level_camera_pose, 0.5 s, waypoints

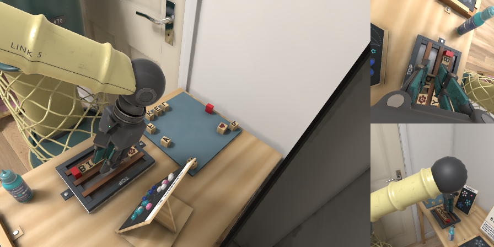R -142 463 316, -38 92 -12, -72 -21 66, 23. Camera 536, 7 71 70, 99 -10 0
R465616329462592488428479566023

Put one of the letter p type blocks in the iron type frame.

R465619329466593485428485568014
